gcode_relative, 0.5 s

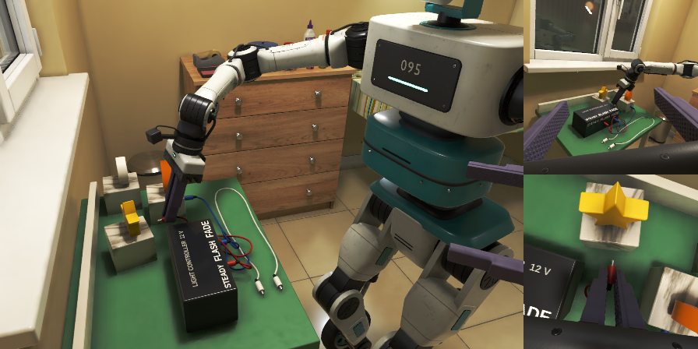R 582 -240 817, 33 -1 -95, -1 -100 0, 11. L 335 292 1081, 52 -85 -7, -79 -51 34, 128. Base. Camera 769 523 1366, -43 -75 -50, -87 49 2

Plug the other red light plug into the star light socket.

T1 G91 G1 X12.3 Y6.8 Z-22.1 A0.2 B-0.1 C1.0 S0.1
